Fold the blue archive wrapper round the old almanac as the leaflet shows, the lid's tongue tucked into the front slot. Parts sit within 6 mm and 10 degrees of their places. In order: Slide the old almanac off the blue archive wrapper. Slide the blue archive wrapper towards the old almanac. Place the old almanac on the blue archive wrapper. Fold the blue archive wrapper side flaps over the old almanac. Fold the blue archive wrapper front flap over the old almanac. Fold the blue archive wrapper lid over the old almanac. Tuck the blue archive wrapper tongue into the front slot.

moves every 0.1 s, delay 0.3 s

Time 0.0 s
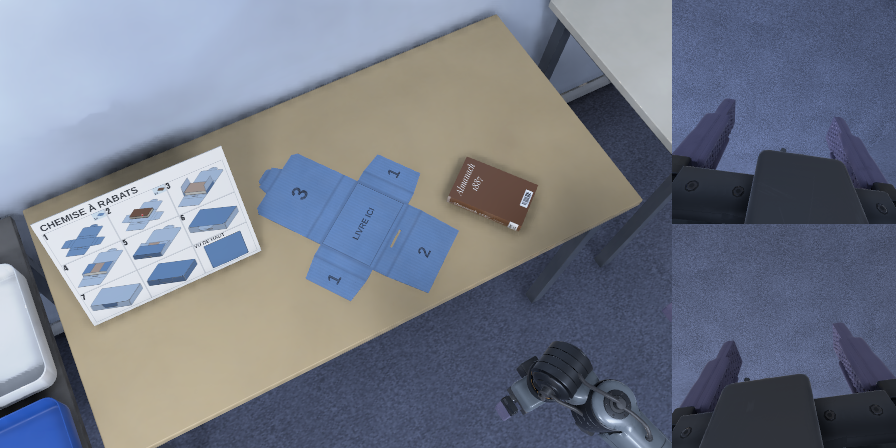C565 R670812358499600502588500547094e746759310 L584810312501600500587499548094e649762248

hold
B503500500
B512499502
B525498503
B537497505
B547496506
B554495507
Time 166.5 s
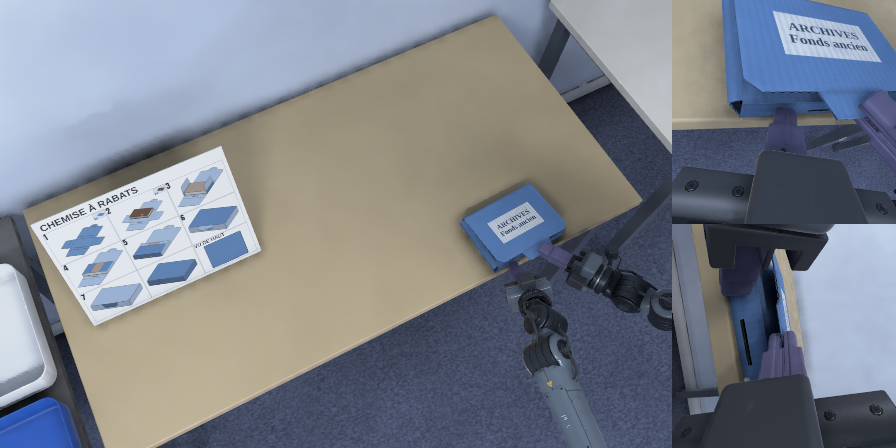C565 R618865410417513554492401513002e744826374 L603875402491557582596483522000e624828270

R500504499501499500500
R500508499
R500510499501499500500
R501509499
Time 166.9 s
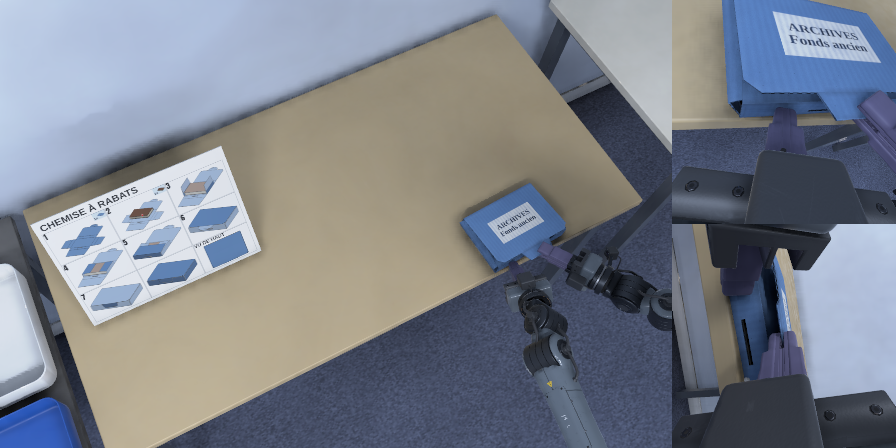C565 R618865410417513554492401512002e744826374 L603875402491557582596483522000e624828270

R500508500
R500507500500499500500 L500499501
R500504499 L502498495
L503495490
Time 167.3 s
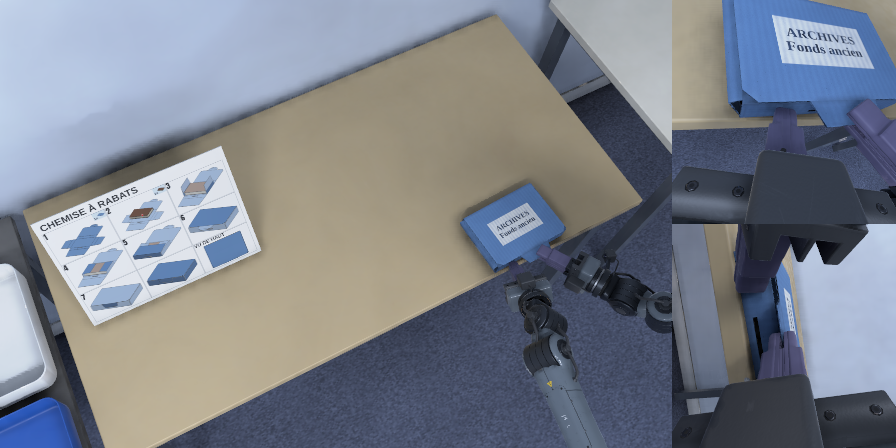C565 R618869410417512554493401511002e743827374 L603875402491557582596483522000e624828270

L496487490498498499500
L490477497496496496500e489492501
L489474508496498493500e487487515
L492479518497501490500e489484528
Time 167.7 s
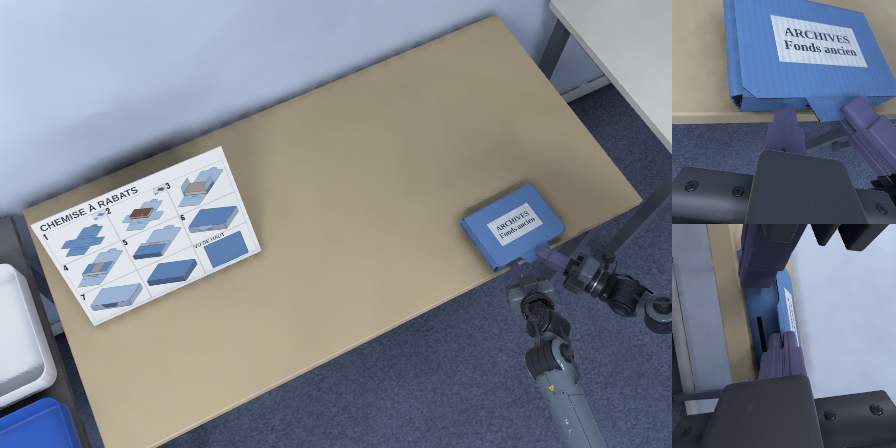C565 R618870410417511554494401510002e742828374 L604873399491557581596483522000e624828268

L491490534498502488500
L489501542499502489500
L494508530499502492500
L499513510499501496500
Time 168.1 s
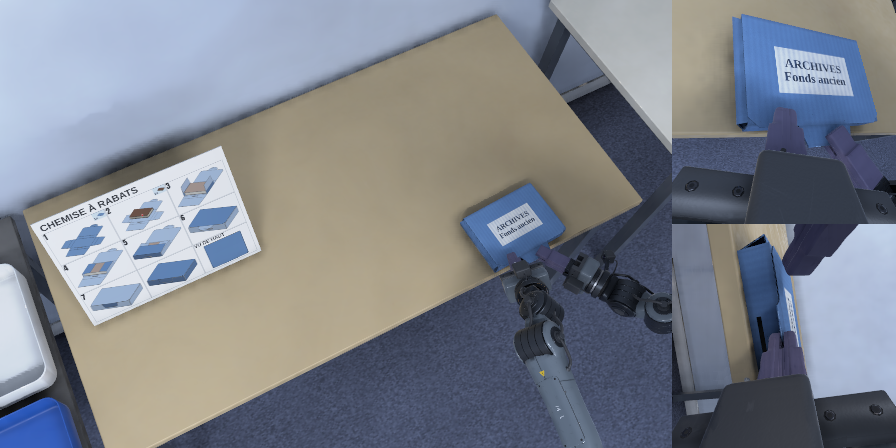C565 R618870410417511554494401510002e742828374 L599864405497562579593473525000e619823273

R501503499 L501512498
L503508495
hold
hold
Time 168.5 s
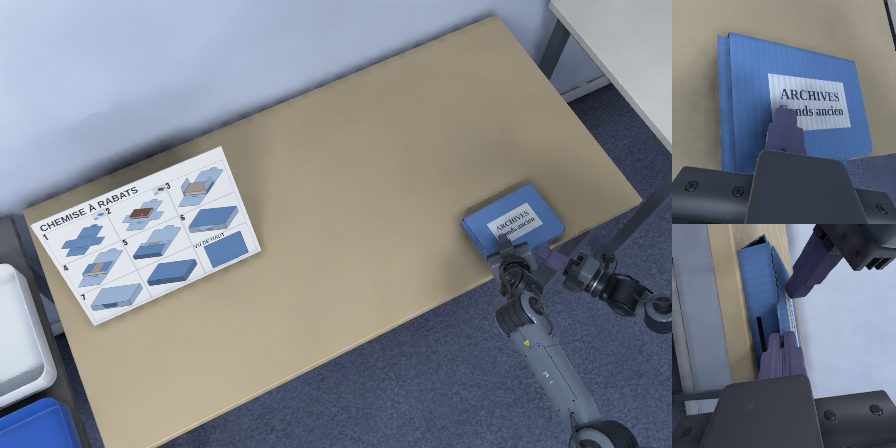C565 R618870410417511554494401510002e742828374 L597867416505562578590463523000e619816290

hold
R500503499499499499530
hold
hold
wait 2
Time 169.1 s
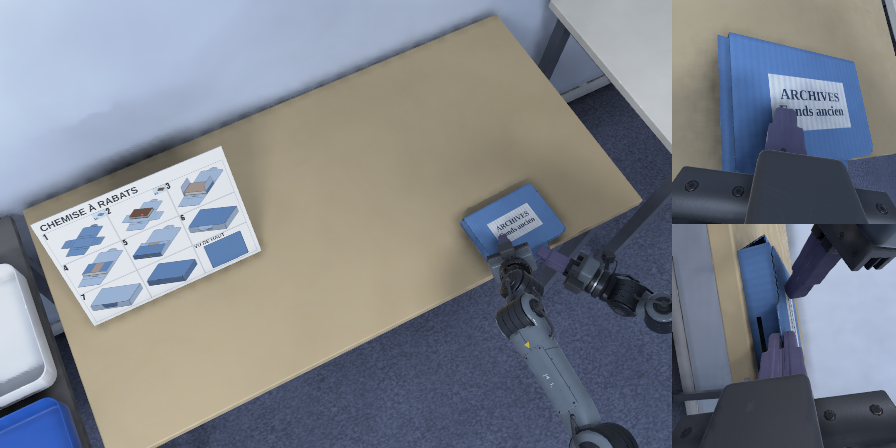C565 R618870410417511554494401510003e743827374 L597867415505561579590464523000e620817289

R502500500
R505500494497502498500
R511499483492505496500
R512498481491506496500
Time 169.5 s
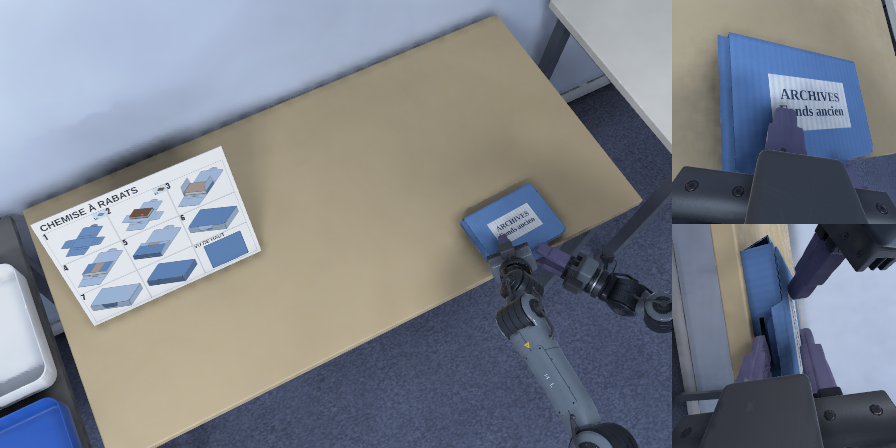C565 R618870410416512553493401511032e743827375 L597867415505561579590464523000e620817289

R507499490
R502500498499501499500
hold
hold
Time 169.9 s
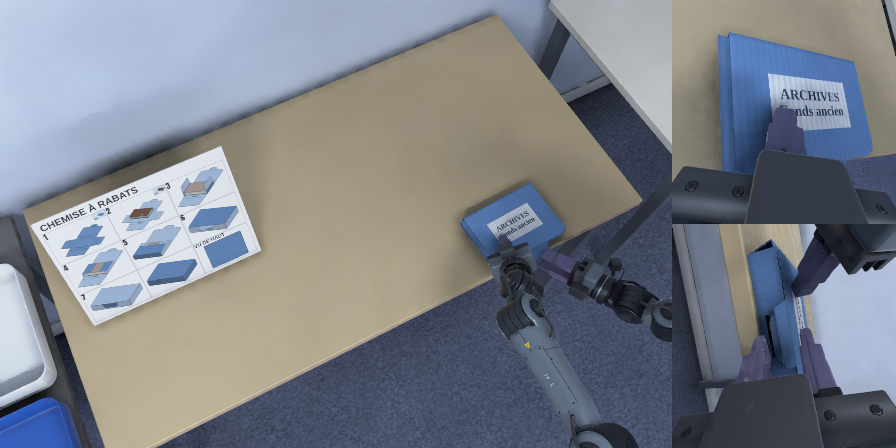C565 R621870405420520557490403520032e744825368 L597867415505561579590464523000e620817289

R501497498497500498500
R501492498493501495500
R501491498491501494500
R500491499490501495500
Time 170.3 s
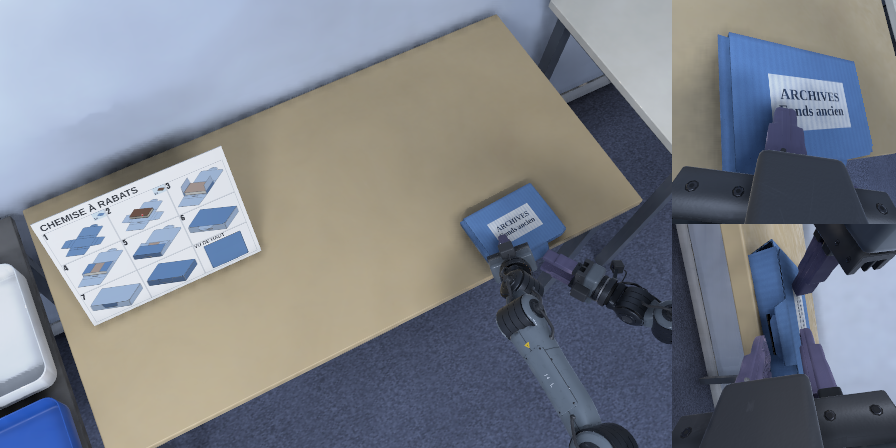C565 R622870405421521557489403521032e745825367 L597867415505561579590464523000e620817289

R497490503488500494500
R494489507485499492500
R491496511484499491500
R491505513485499491500
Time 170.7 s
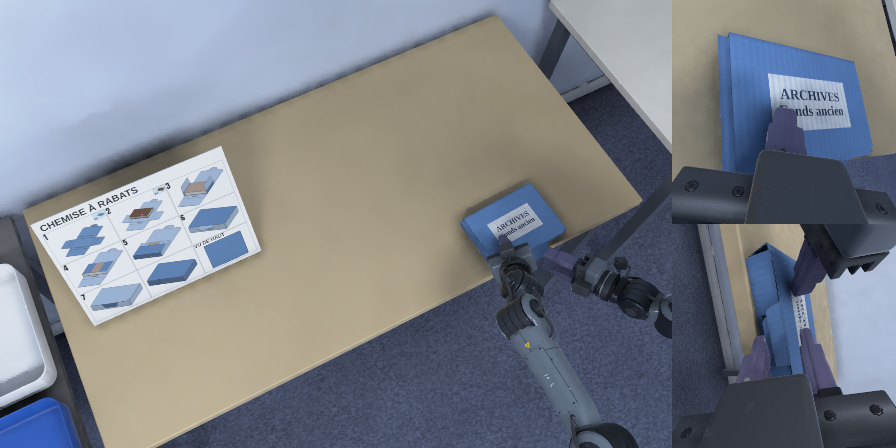C565 R621866404424534555482407533032e746823366 L597867415505561579590464523000e620817289

R493511510488499493500
R496513507491500495500
R498511506495501497500
R498509506498500499500
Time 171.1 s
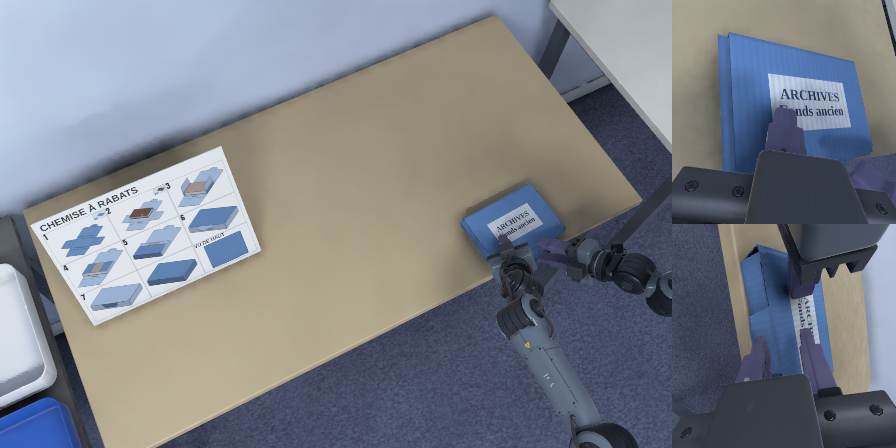C565 R617864409429555544470420552032e742827371 L597867415505561579590464523000e620817289

R498507505
R497505505
R496501506
R496501506
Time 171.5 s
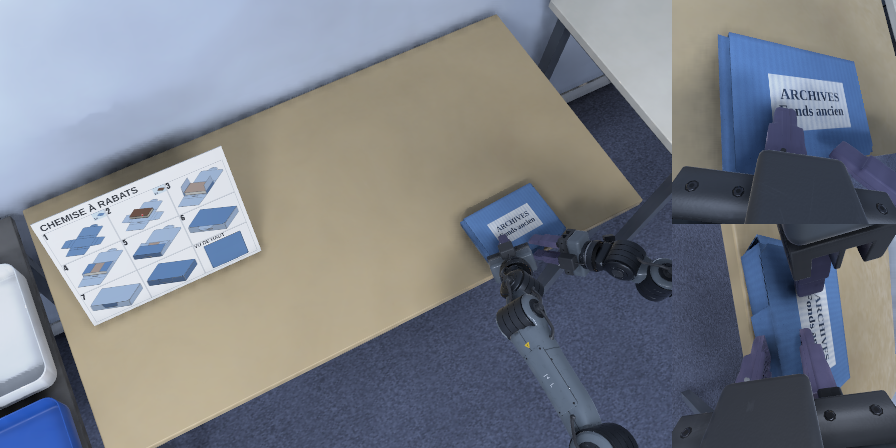C565 R615868412432562539467426559032e740830376 L597867415505561579590464523000e620817289

L504508496498501499500
R498500502
hold
hold
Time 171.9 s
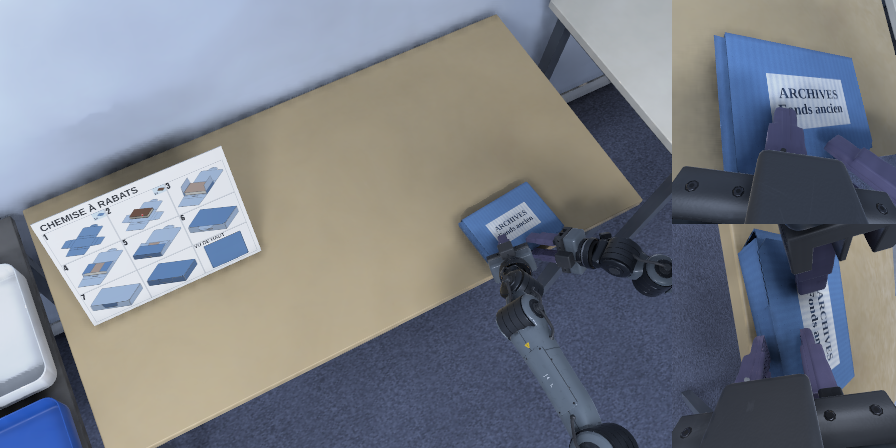C565 R614870414432563538466427559033e739831378 L596867415504561579590464523000e620817289

R506495499501499500503 L499499497496499501500
R514490498501498499497 L494491498494497503500
R522489504501500497500 L484489499494493506500
R525489513501503496497 L478492498495491509500
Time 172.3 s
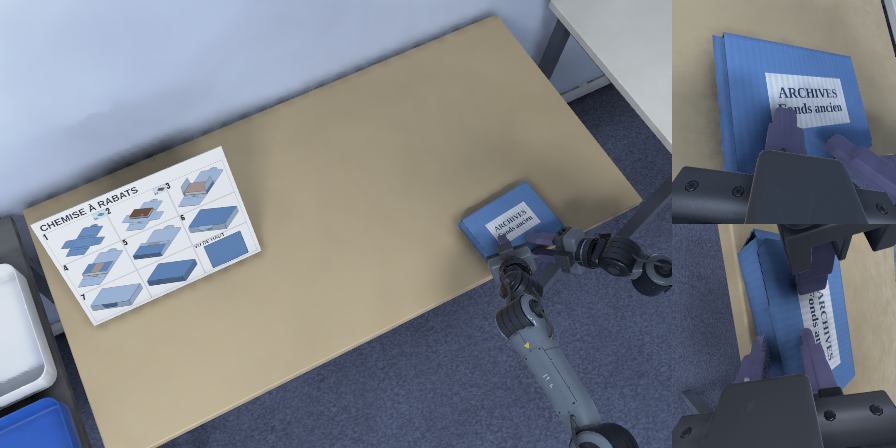C565 R614870414432563538466427559033e739831378 L596867415504561579590464523000e620817289

R526490520502505495500 L474497495495490511500
R527492524502505495497 L474499494495490512500
R525498532502506494500 L476500495495490511500
R522503541502506494497 L479502497496491510500
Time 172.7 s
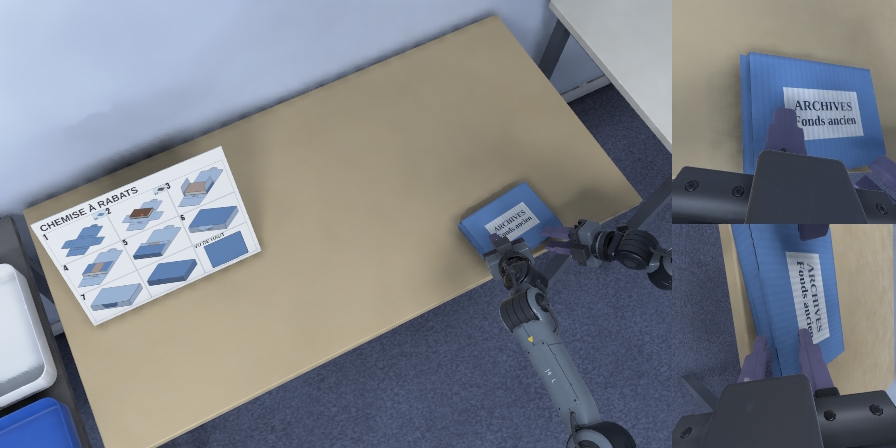C565 R624865418436566540463428559029e745826379 L589863414489568573590476536000e618815290

R517510544503507494500 L480507497497492509500e497495503
R514517541503507494497 L483513496497493508500
R504525525503507494500 L490523496498496505500
R496528509503506495497 L498530500
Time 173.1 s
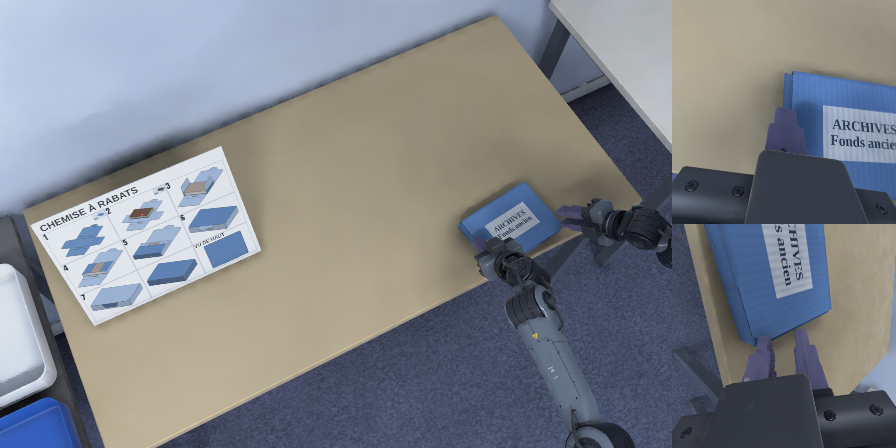C565 R634864433446569548462429560023e750821385 L579863412468569565587493549000e617814290

R491520497502504497500 L505523503
R490509494501502498497 L511510506
R490502495 L513502508
R491501494500500500497 L511501507
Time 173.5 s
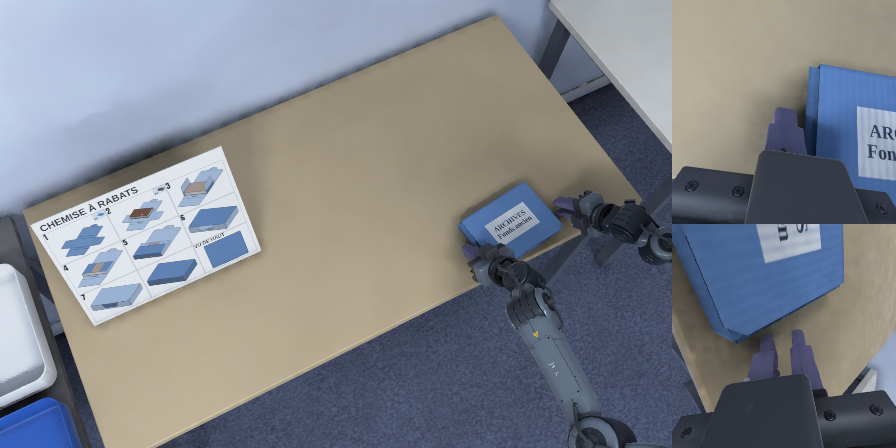C565 R635875442456571555462430560017e744826388 L576874411461569562584499554000e618814292

R495501496 L507501505
R497501497500499500497 L506501503500500500500
hold
R497499498500500501497
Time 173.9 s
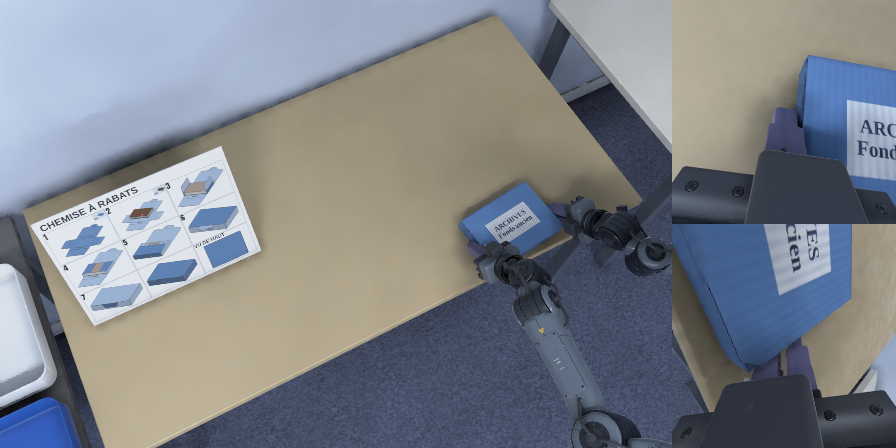C565 R631876440457571556462430560011e737831385 L579875414461569561584500554000e621815295

hold
hold
R503498502 L499500499
R510497506 L492498495
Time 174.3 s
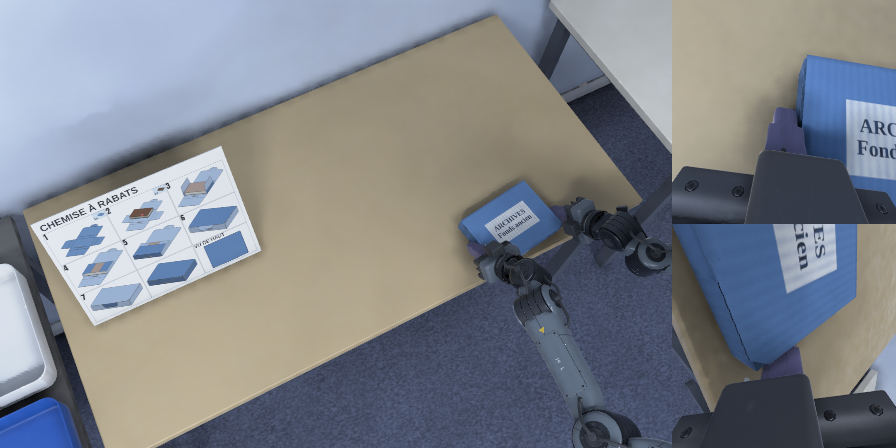C565 R632876440457571556462429560000e737831385 L579875414460568561584500555000e621815295

R515493509 L487492491
R513488507 L488487490
R507491504 L492491494
L496497498
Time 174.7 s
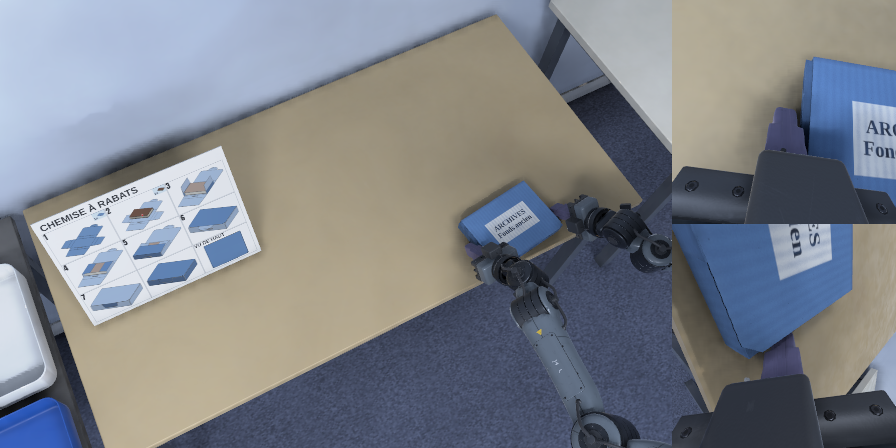C565 R635875441457571556463429560000e740829386 L577874412461569562584500554000e620815294

hold
L500500500
L500500500500500499500
R499502500 L501500500501500496500
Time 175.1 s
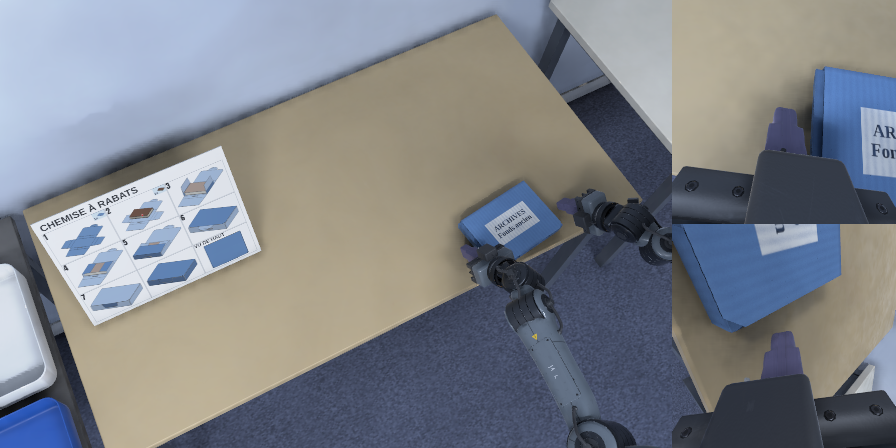C565 R637872443457571556463429560000e744826387 L574871410461568562584499554000e618814291

R497503500500499499500 L502500499502499492500
R496505499 L503499498504499488500e499501497
R495506499 L503499497505499486500
R495505498 L503501497505500484500
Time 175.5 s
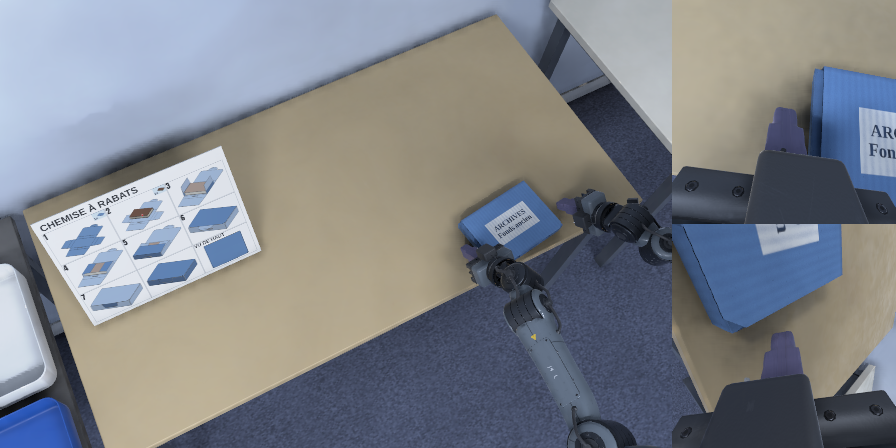C565 R637873443457571556462429560000e744826387 L575871410464569562584495554000e618814291

R496503498500500499500 L505503499506501483500
R497503498 L506503500506502483500
R496503498 L506503499505502483500
R496503498 L505501499505502485500
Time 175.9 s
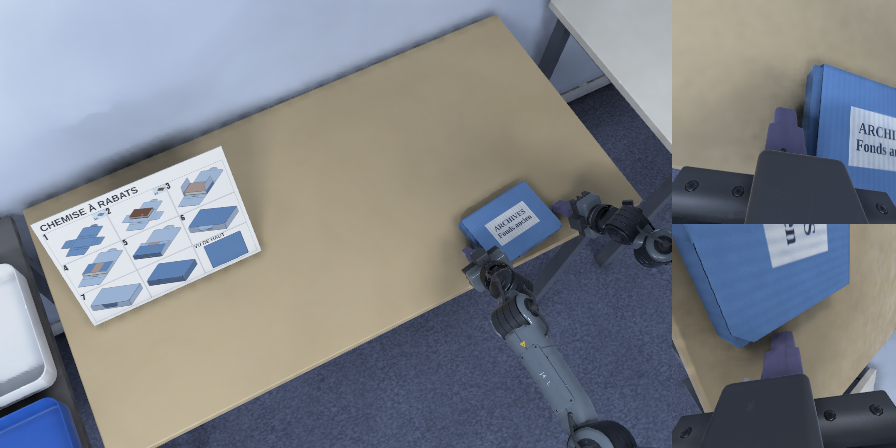C565 R635875442457571556461430560000e741828388 L576871409481571568579470553000e618815291

R497503498 L505501500505502488500
R497502498 L506501502503501492500
R496501498 L508500504501500496500
R495500498 L509500506500500498500
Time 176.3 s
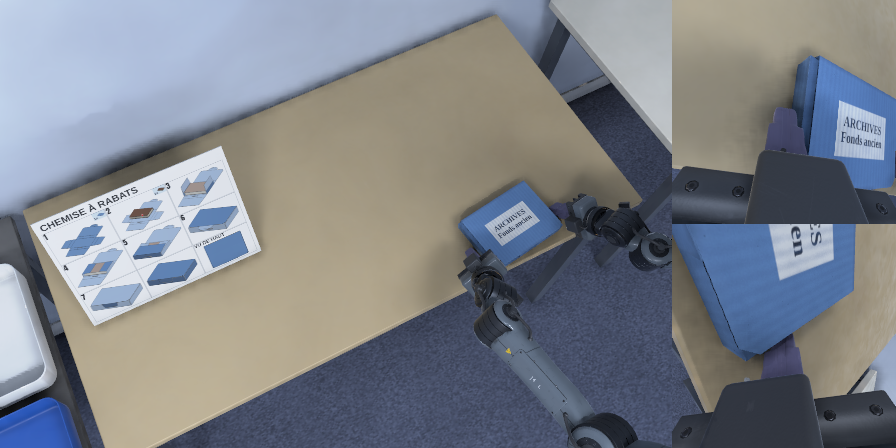C565 R633876442458571556461430560000e740830387 L578872409497568574572450548000e619814293

R495500497 L509500506
R495500497 L509500507
R495500496 L511501508
L511501507
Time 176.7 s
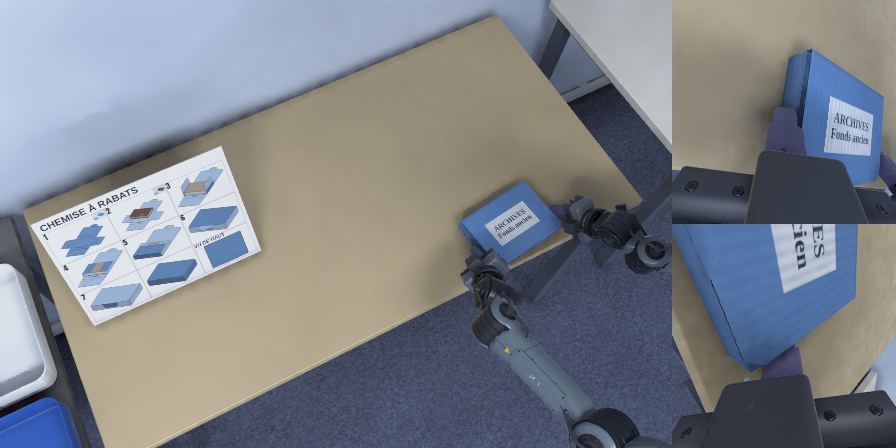C565 R631877440458571556461430560000e738831387 L581873410502566575569445547000e619814294

hold
hold
R494500496 L511501506502502496500
R493500496 L512502507504503494500
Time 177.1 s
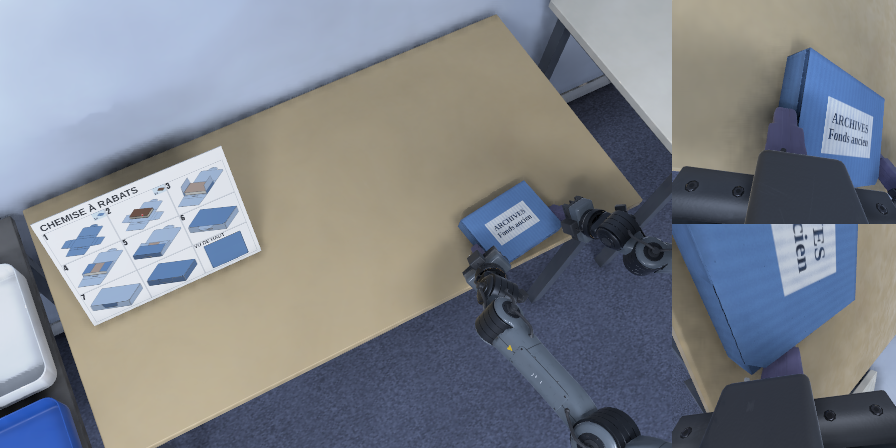C565 R631877440458571556461430560000e737832386 L582872411500567574569446549000e620814295

R493500495500499501500 L513502508504503492500
R492500495 L514503509504503491500
R492500494 L515503509504503492500
R491500494 L516503509503504493500
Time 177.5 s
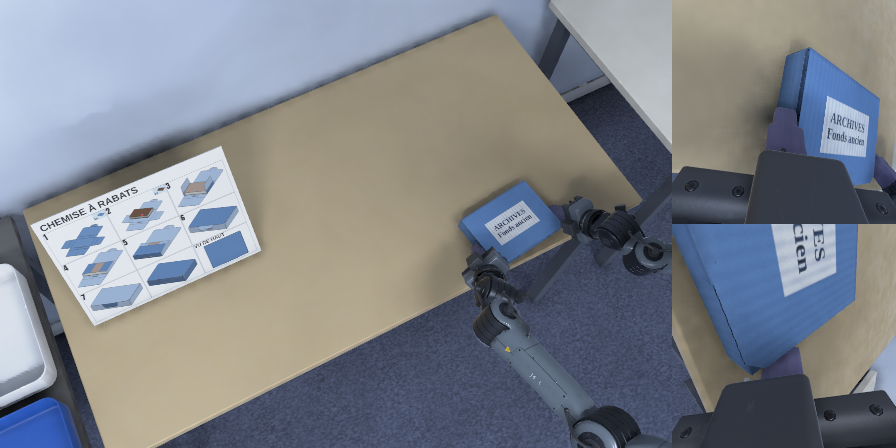C565 R631877440458571556461430560000e737832386 L582873411503565576567442546000e620814295

L517503508502503495500
hold
hold
R494500496 L512502505500503499500
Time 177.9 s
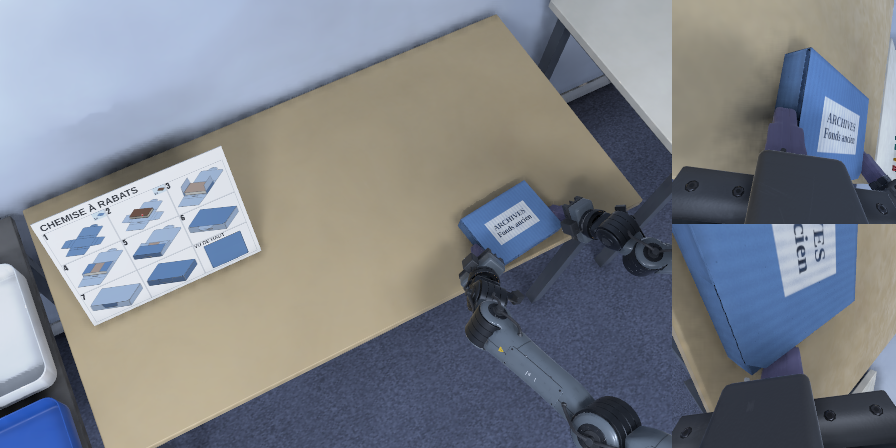C565 R631877440458571557461430560000e737832386 L582873412510561579562434543000e619810299

R497500497 L508502502499503501500e498497500
R500500499 L504501499499502503500e497500496
R502499501 L500501496499501503500
R503499502 L498501495498500503500
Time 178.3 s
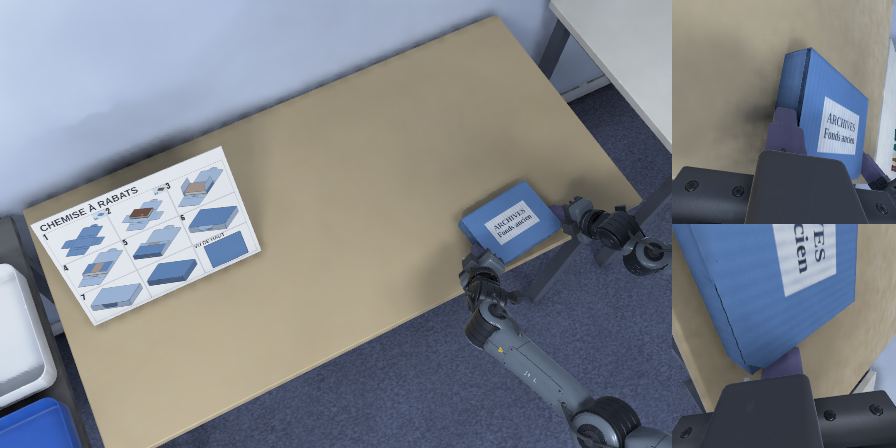C565 R631877440458571556461430559000e737832386 L582873412509561578562435543000e619811299

R503499503 L495501496498500504500
R503498503 L494499496498500505500
R503498503 L494499496498500505500
R503499502 L495500497497499506500
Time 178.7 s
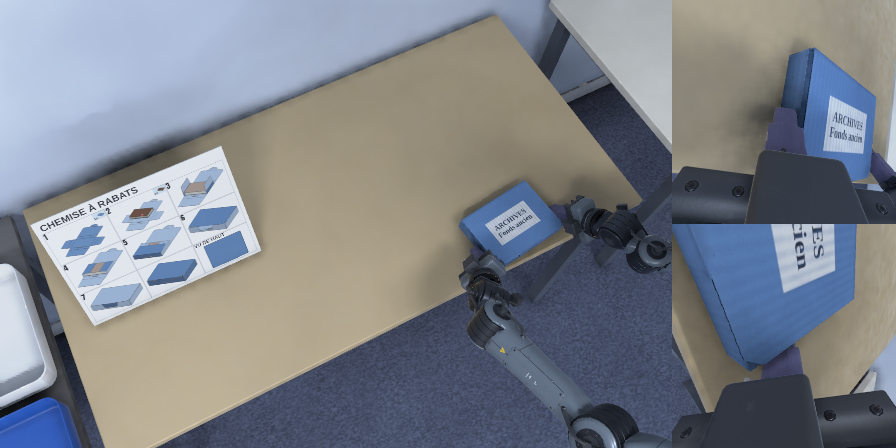C565 R632876441457571556461430559000e738831387 L581873410506564577566440545000e618811296

R503499502 L495499499497499509500
R504499502 L495498501496499512500
R504499502 L495498501495498514500
R503499502 L495498502495498515500
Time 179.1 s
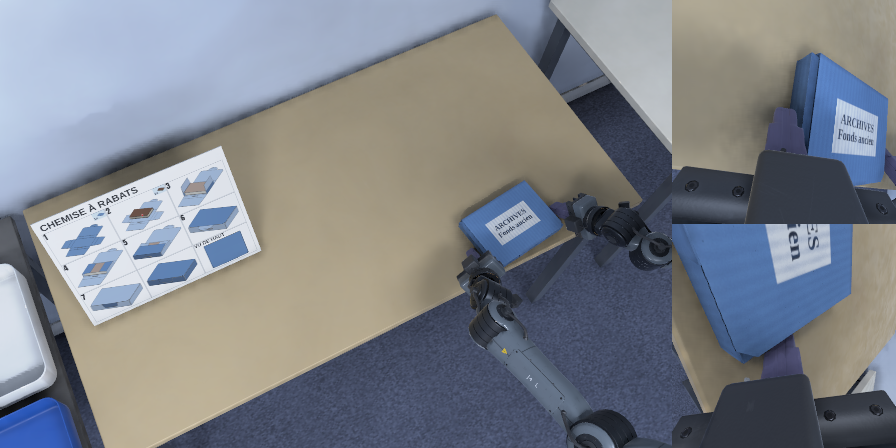C565 R633876442457571556461430559000e740830388 L579873409500567574571448547000e618812294

R503499502 L495498502494498516500
R503498503 L496498501492499514500
R503496503 L497499502490500512500
R503495503500499500500 L496501503488500510500
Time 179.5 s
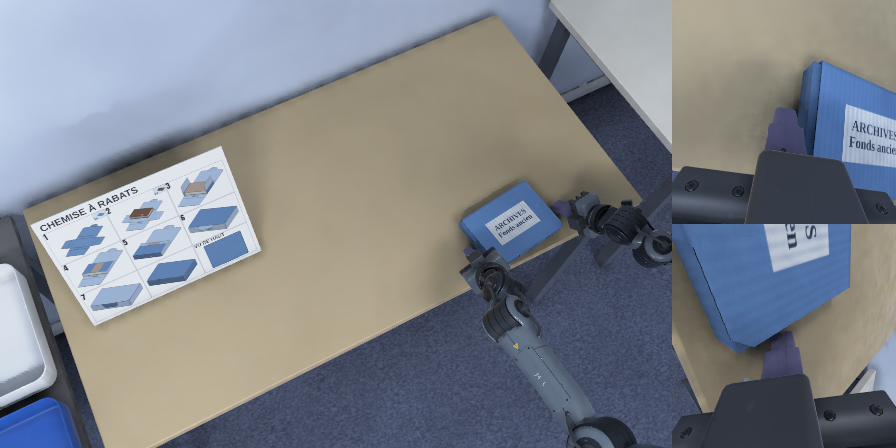C565 R635875443457571556461430559000e741828388 L576872409483571569579468552000e618814291

R503495503 L496501503487500507500
R502496503499499501500 L498501502489501505500
R501497502 L498500501492501503500
L499501500495500501500
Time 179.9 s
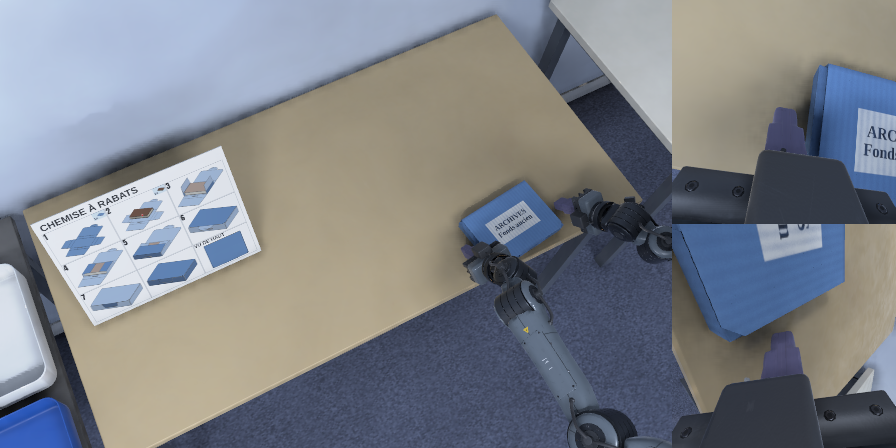C565 R636873444457571556461430559000e743827389 L575871410471577557582490556000e618811295

hold
hold
hold
L500500500
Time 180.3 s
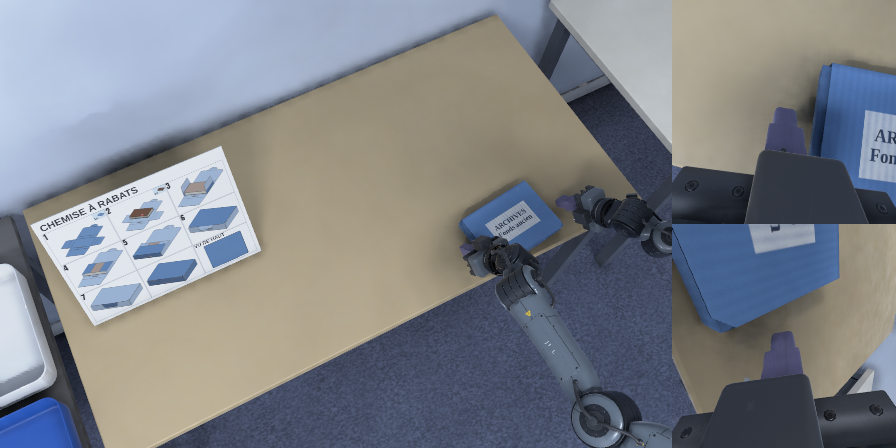C565 R637872445456571555461430560000e745825390 L574872411468581548583499556000e619806302

hold
hold
R500499500
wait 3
R493496509498498501500
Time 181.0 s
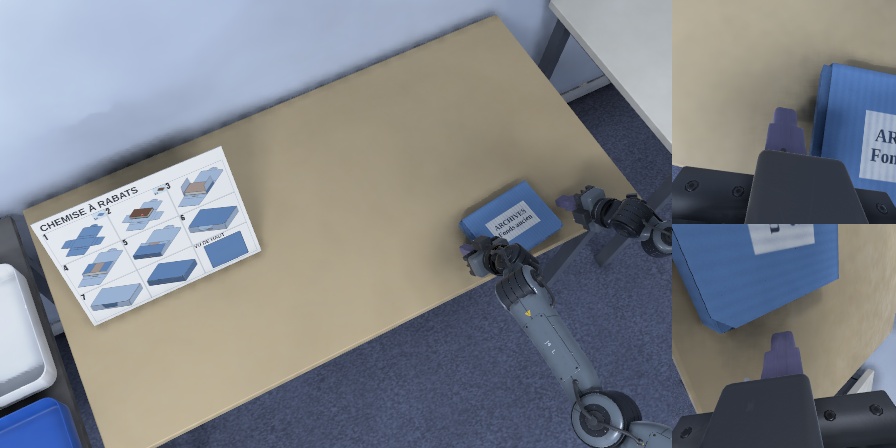C565 R637872445456571555461430560000e745825390 L574872411468581549583499556000e619806303

R486492517495496501500
R484490521494496501500e495498527
R485489521493495502500e492498533
R486490520493495502500e488497539
R479492521491494502500e479493553
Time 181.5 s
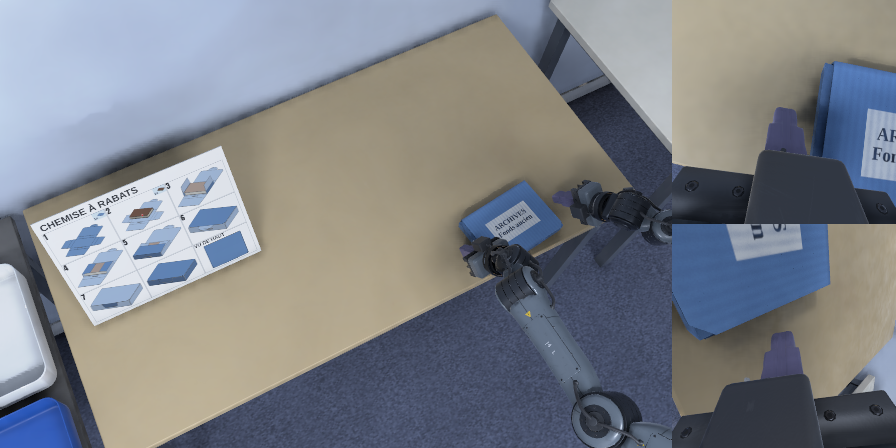C565 R634870448454572551460431561000e745824395 L574872410468581548583499556000e619806302

R467493523488492503500e466492561
R459496523486492504500e457497553
R456500518485493504500e454501541
R461504511487494503500
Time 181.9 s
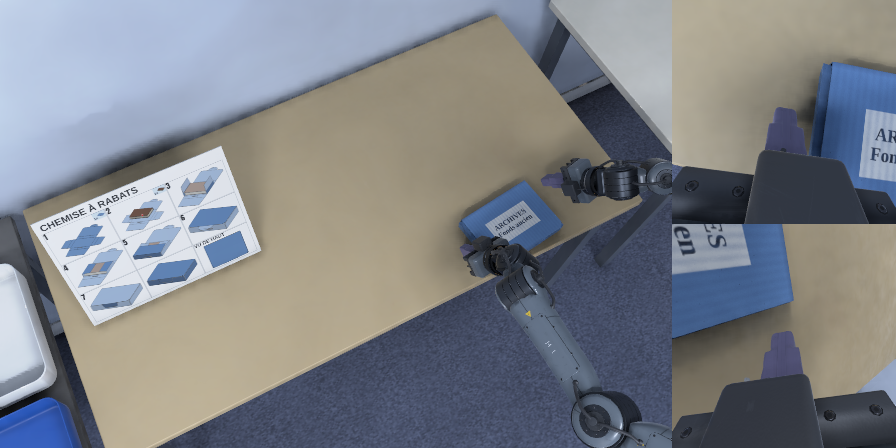C565 R626866457448576539457437564000e739823413 L575872410468581548583499556000e619806302

R470504507491495503500
R482503504495497502500
R493501501498498501500
hold
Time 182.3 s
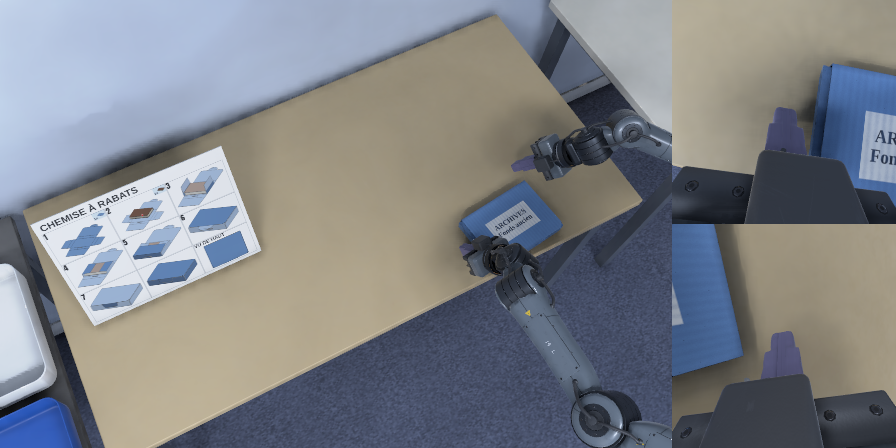C565 R607866465441578518453448572000e720822431 L574871411468581549583499556000e619806302

R501500500500500500500
R500500500500500500509 L500500500500500500514
R502494501 L499493497500500500507
R506483502500500500526 L498482493500500500518
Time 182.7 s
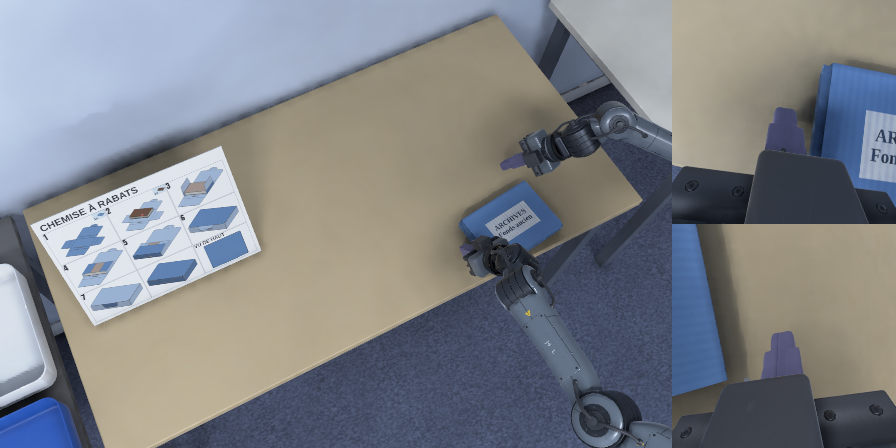C565 R603867466438578512452451572000e715822434 L574872411468581549583499556000e619806302

R513472500 L496471487e486498483
R520464498500500500540 L496461483500500500540e484497479
R526462494500500500536 L498457479
R531463490500500500540e529473508 L500458476500500500540
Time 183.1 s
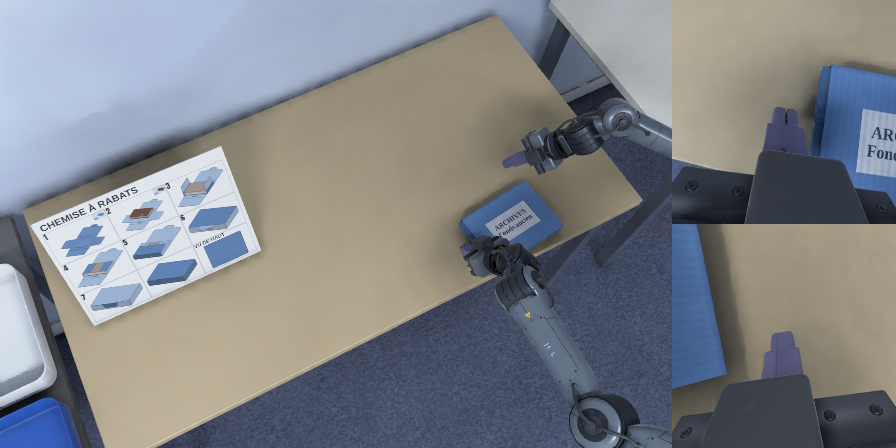C565 R604863467438578512452451572002e716821434 L574868409468581549583499556008e617807300

R535466487500500499535e538461509 L502460474499500500540
R537468485499500499534e536467501 L504462475499500500540
R531474486e527483492 L503467479500500500540
R524481488e519493490 L501475483500500500540
